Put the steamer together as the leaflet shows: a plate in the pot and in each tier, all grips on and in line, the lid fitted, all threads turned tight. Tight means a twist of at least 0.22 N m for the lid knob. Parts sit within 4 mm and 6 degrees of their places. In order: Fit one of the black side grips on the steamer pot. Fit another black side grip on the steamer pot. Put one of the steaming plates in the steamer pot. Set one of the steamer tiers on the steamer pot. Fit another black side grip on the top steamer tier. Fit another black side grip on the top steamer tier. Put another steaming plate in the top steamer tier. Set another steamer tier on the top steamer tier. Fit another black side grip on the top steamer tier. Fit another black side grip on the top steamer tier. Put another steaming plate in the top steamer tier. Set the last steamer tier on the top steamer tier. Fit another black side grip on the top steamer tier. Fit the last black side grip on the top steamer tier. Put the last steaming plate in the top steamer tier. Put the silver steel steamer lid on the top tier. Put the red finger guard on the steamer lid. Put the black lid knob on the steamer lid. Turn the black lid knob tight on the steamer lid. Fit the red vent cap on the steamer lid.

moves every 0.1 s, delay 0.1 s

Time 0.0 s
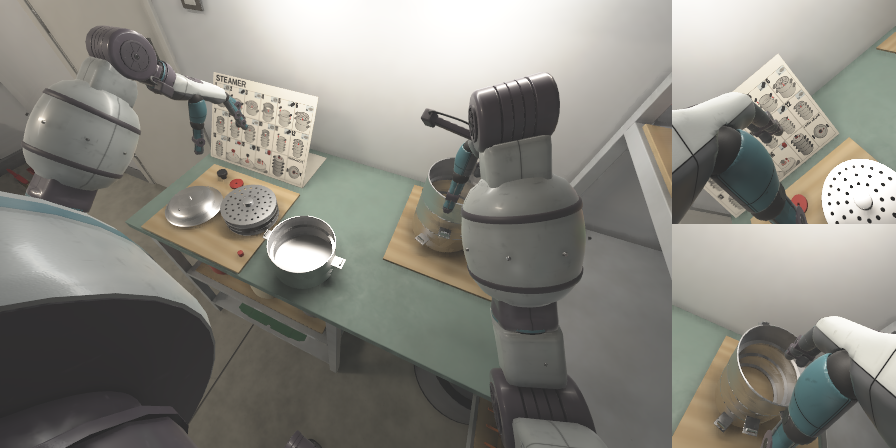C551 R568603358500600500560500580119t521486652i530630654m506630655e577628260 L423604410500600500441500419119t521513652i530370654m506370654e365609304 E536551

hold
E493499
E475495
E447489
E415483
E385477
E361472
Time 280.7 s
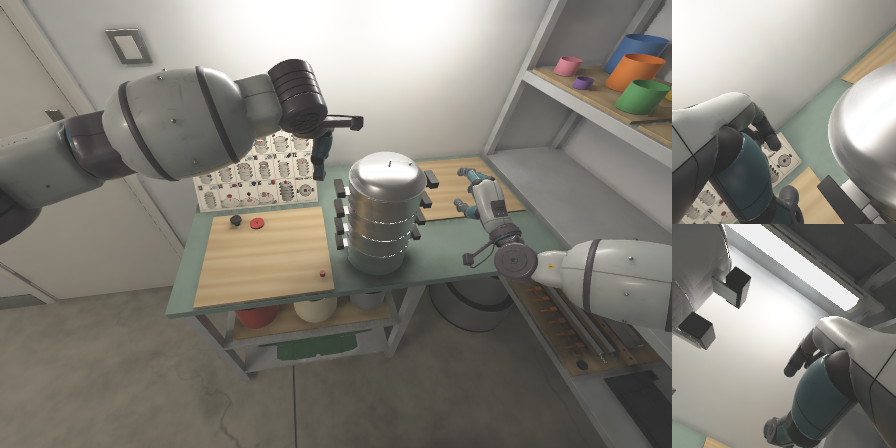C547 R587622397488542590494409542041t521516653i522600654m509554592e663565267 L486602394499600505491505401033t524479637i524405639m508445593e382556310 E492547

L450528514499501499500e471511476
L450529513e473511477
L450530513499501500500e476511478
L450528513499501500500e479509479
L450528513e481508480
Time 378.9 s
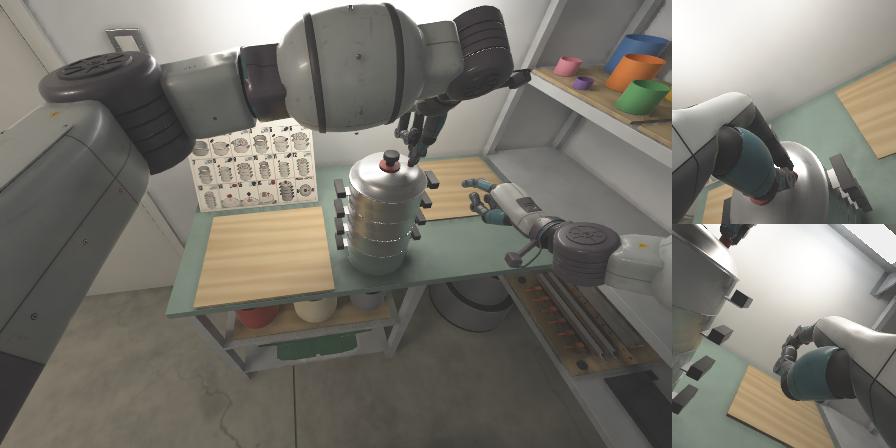C547 R591622373492582557489443581000t544596617i540636649m507550581e671543247 L542584384500600501529501404000t521452653i526435655m509446592e438539331 E492547

Lt504469487i505529486m500500496
Lm500500496
Lm500500496
Lt505471488m500500496
Lm500500496
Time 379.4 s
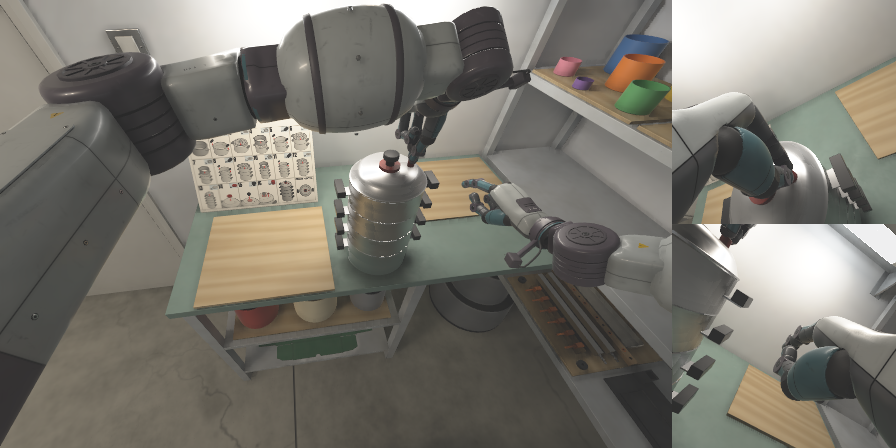C547 R591622373492582557489443581000t544596617i540636649m507550581e671543247 L542584384500600501529500404000t520449652i525436655m509446586e438539331 E492547

L499507501t505471488i506529487m500500496
Lm500500496
hold
Lt503490497i502510497m500499499
Lt503491497i502509497m500499502
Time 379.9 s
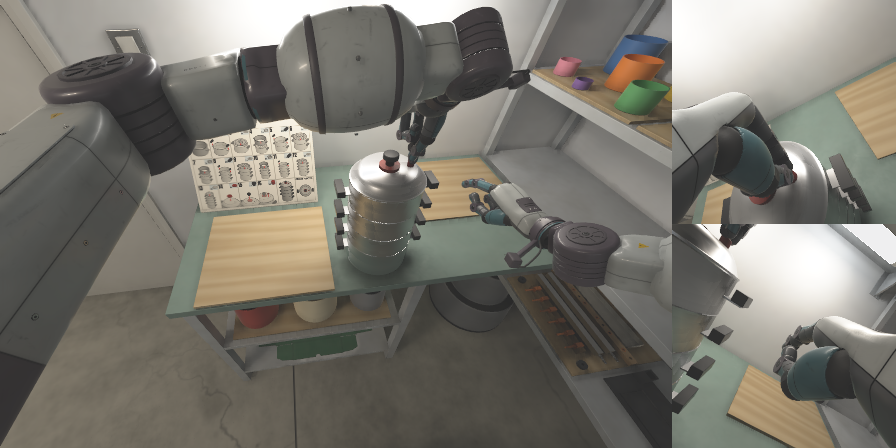C547 R591622373492582557489443581000t544596617i540636649m507550581e671543248 L542584384501600501529501404000t520449653i525436655m509446580e438539331 E492547

Lm500500504
Lt503486496i502514495
Lt503478492i503522491
L500506501t503480493i503520492m500500499
L500499501t502488496i501512496m500500499
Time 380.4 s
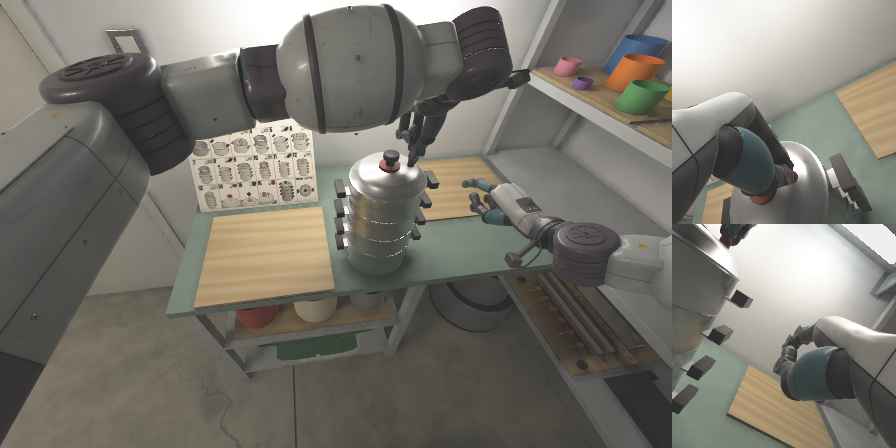C547 R591622373492582557489443581000t544596617i540636649m507550581e671543248 L542584384501600501529500404000t520448653i527435655m509445584e438539331 E492547

L500491501t502490497i499511496m500500501
L500485501t501494499i498506498
L500483500t501500500i499500500m500500504e500488499
L500489499m500500505
Lm500500506
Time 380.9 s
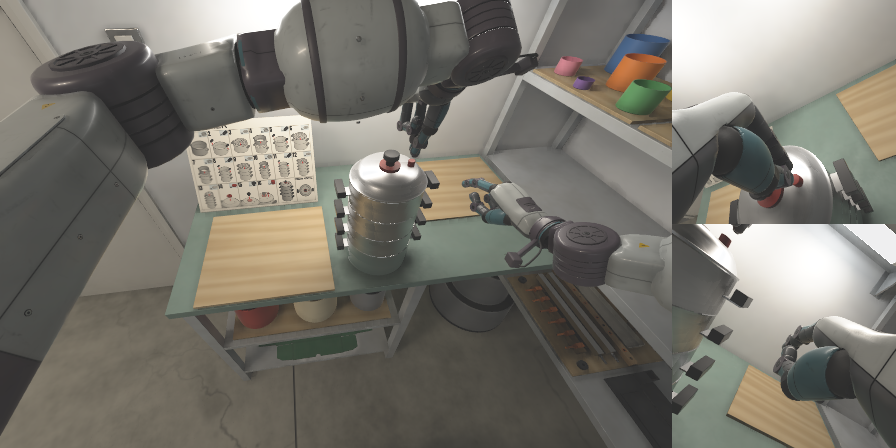C547 R591622373492582557489443581000t544596617i540636649m507550581e671543247 L542578384500600501529500404000t519450654i525434655m509446587e438535331 E492547

Lt502493498i501507498
Lt503490497i502510497m499500500
Lt502492498i501508498m500500498
Lt502496499i500503499m500500497
Lt502499499i500499500m500500499
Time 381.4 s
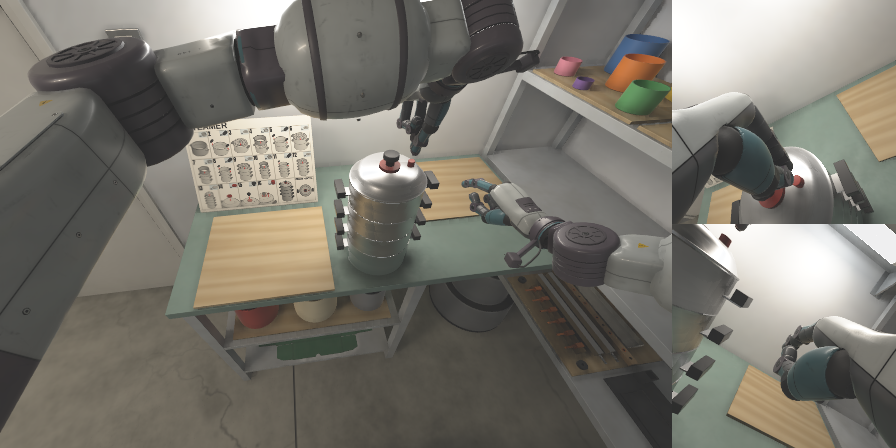C547 R591622373492582557489443581000t544596617i540636649m507550581e671543247 L542578383500600500529500404000t519451654i525436655m509446589e438535331 E492547

Lt502499499m500500502
Lm500500503
Lt501497499m500500503
hold
hold
hold
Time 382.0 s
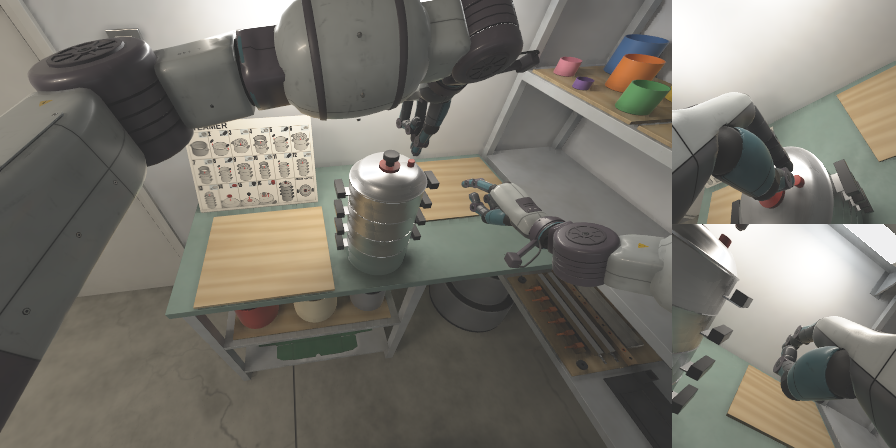C547 R591622373492582557489443581000t544596617i540636649m507550581e671543247 L542579384500600500529500404000t520453653i526437655m508446591e438535331 E492547

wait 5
Lt501497499
hold
hold
Li500498500
Lm500500499
hold
hold
Li500497501
hold
hold
Lt501496498i501501499m500500498
L497493500t502486495i502512495m500500497
L493481500t502483494i502515494m500500496
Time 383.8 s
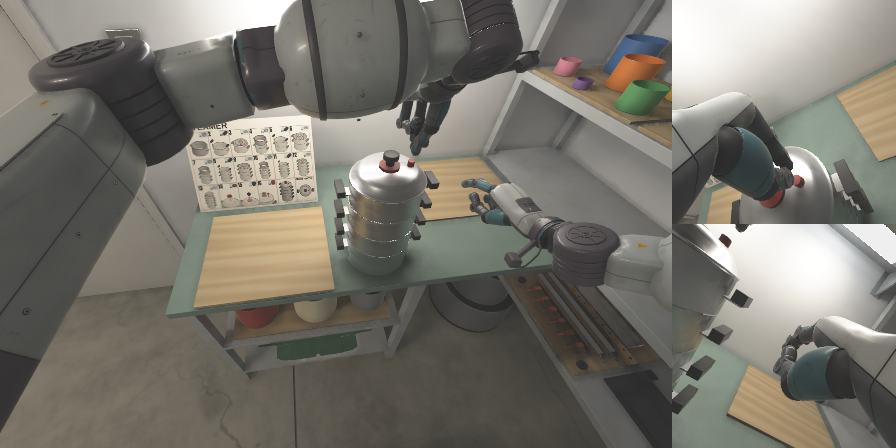C547 R591622373492582557489443581000t544596617i540636649m507550581e671543247 L542578383500600500529500404000t520451652i527436655m508446590e438535331 E492547

L481476499500501500500t501493498i500503499m500500496
L464481497500502500500t501498499i499496501m500500496e465492495
L449493498499502500500t501501500i500493502m500500498e449496491
L443503498499502500500t501513501i499482503m500500503
L443511498499503500500t501525501i498472503m500500507
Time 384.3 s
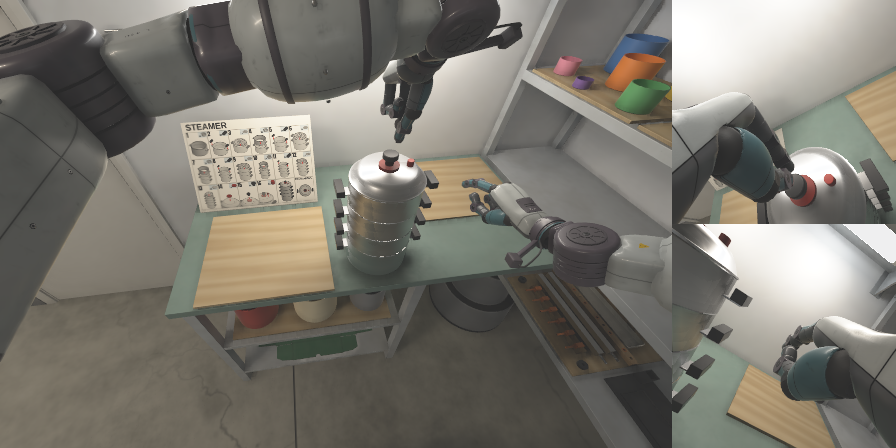C547 R591622373492582557489443581000t544596617i540636649m507550581e671543247 L526570383500600500526500404000t519453653i527436655m509446585e419532327 E492547

L444516497499503500500t501526500i496471501m500500507e445513483
L445515498500502500500t500516499i496479499e446510480
L445514497500502500500t500506499i497487497m500500502e448509478
L445515497499503500500t500501500i499497497e448511475
L445515497t501499500i500501498e451511473
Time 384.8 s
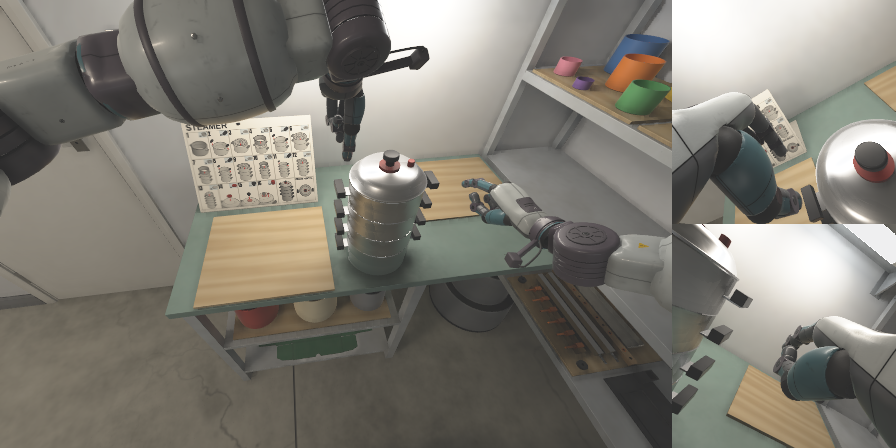C547 R591622373492582557489443581000t544596617i540636649m507550581e671543247 L495578381500600500521500402035t520480653i522403656m509446593e391538317 E492547

L445513498500502500500e452510470
L445515498500502500500e454510468
L445516497499503500500i499501500e455510466
L445514497499503500500e458509464
L445515497500502500500t500499501e460509463
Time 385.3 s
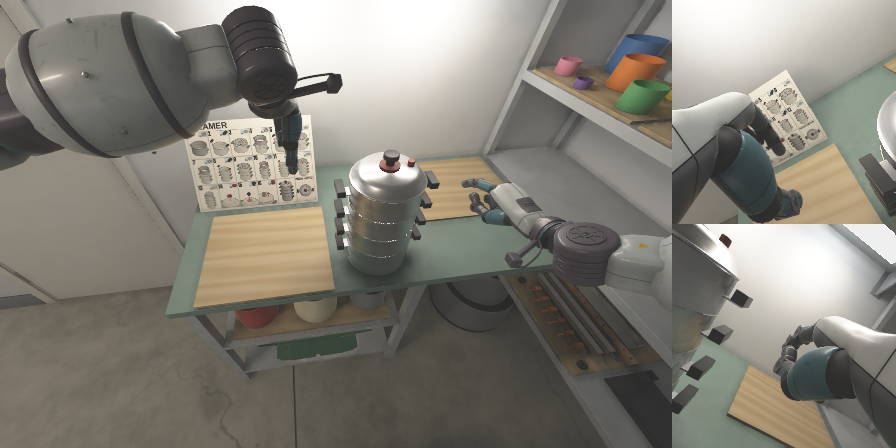C547 R591622373492582557489443581000t544596617i540636649m507550581e671543247 L469585380500600500517500401032t521479653i522406655m509446593e368543300 E492547

L445513498500502500500i500501500e463507462
L451514498500502500500e470507466
L463509499500502500500t500499500
L477507498
hold
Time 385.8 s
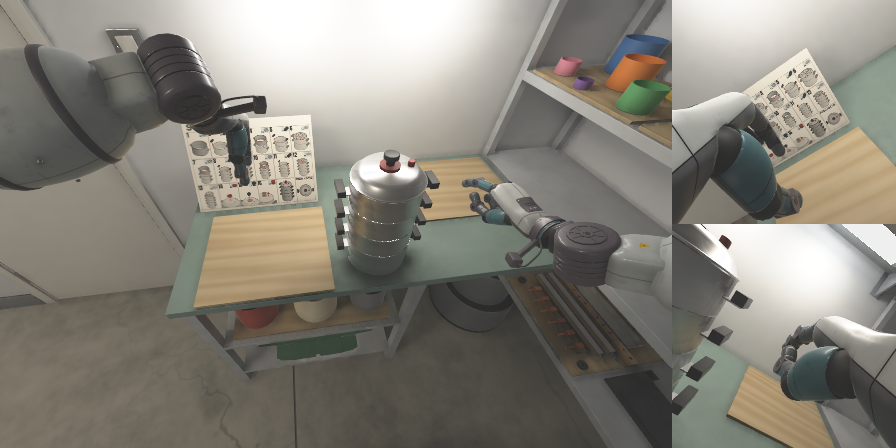C547 R591622373492582557489443581000t544596617i540636649m507550581e672543247 L445591379500600500513500401031t521477654i522406655m509446593e354546285 E492547

hold
hold
hold
hold
L499500500
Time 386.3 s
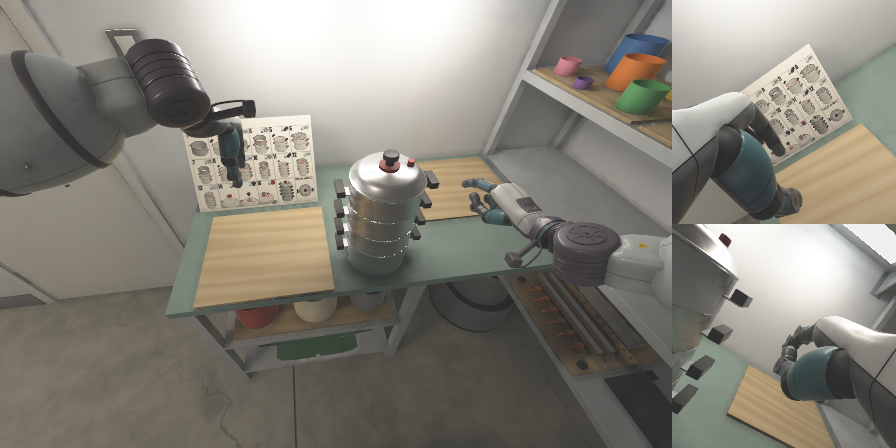C547 R591622373492582557489443581000t544596617i540636649m507550581e671543247 L444592379500600500513500401031t521477653i522406655m509446593e353546284 E492547

hold
hold
hold
hold
hold
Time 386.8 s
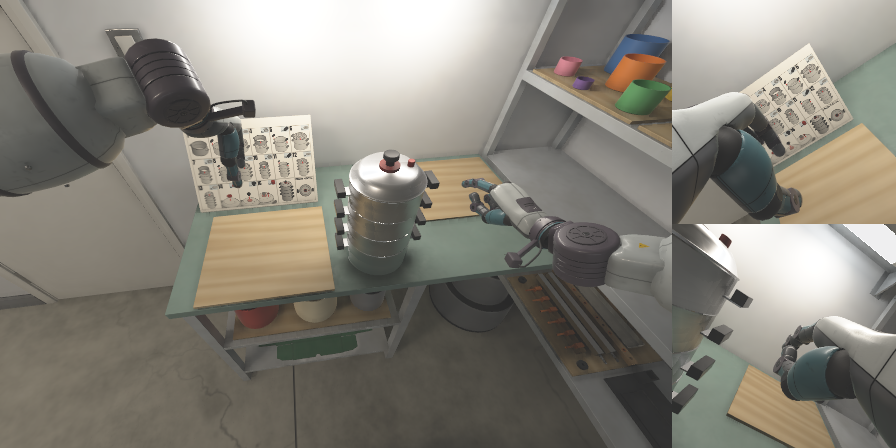C547 R591622373492582557489443581000t544596617i540636649m507550581e671543247 L444592379500600500513500401031t521477653i522406655m509446593e353546284 E492547

hold
hold
hold
hold
hold
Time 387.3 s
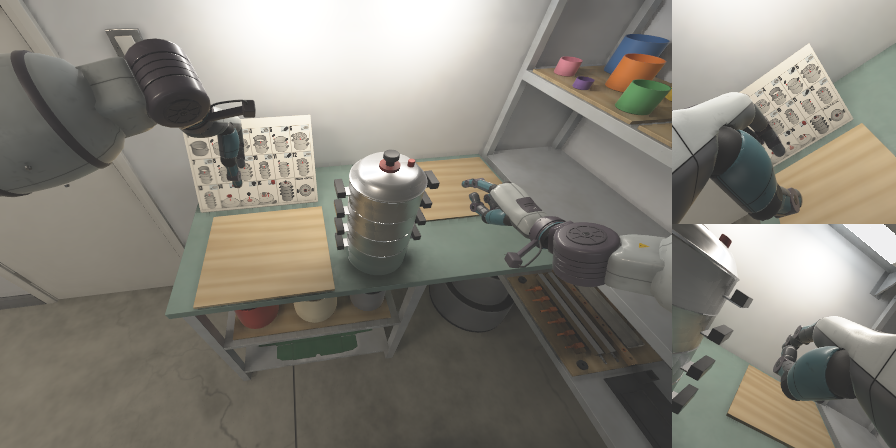C547 R591622373492582557489443581000t544596617i540636649m507550581e671543247 L444592379500600500513500401031t521477653i522406655m509446593e353546284 E492547

done
